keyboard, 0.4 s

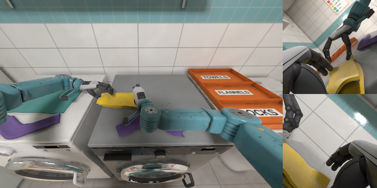R -26 348 386, -12 77 63, -15 -64 75, 57, tips 15 11 125, 21 83 125, 4 83 126. L -198 355 403, 62 78 1, -78 62 -1, 62, tips 15 -8 124, 21 -85 125, 4 -86 125. Base. Head 0 40. Camera 391, 0 65 76, 100 0 0

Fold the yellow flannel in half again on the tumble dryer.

L> a6 r3
